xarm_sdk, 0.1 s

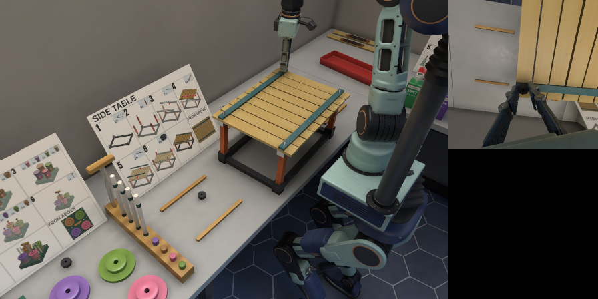R 455 -135 233, 0 0 -100, -39 92 0, 25. Base. Camera -172 908 880, 49 -55 -67, -75 -67 0
arm.set_servo_cartesian([455.4, -134.7, 232.7, 179.7, 0.0, -157.1])
arm.set_gripper_position(154)
base.move(0.0, 0.0, 0.0)

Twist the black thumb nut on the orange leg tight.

arm.set_servo_cartesian([454.1, -134.7, 230.0, 179.5, -0.6, -167.6])
arm.set_gripper_position(242)
